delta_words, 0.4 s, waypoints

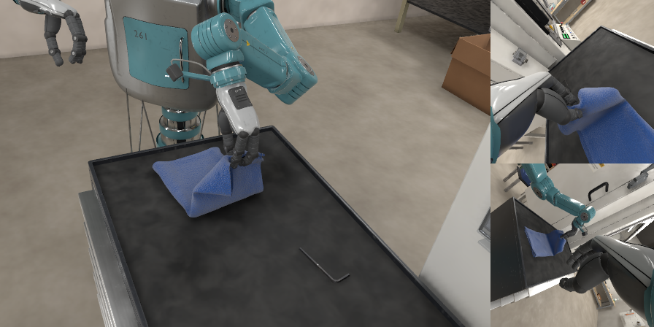R -329 391 855, 18 88 -44, 87 -34 -34, 32, tips 15 23 124, 21 70 126, 4 70 125. L 19 488 675, -1 100 0, -59 -1 81, 2, tips 15 -34 125, 21 -51 126, 4 -51 125. Camera 1488, 4 59 81, 100 -8 0

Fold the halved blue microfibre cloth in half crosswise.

R right 0t500500500i500500500m500500500 L left 31 down 15 away 50 tipnear 3 tipright 3 close 2t503472488i498519491m501509495
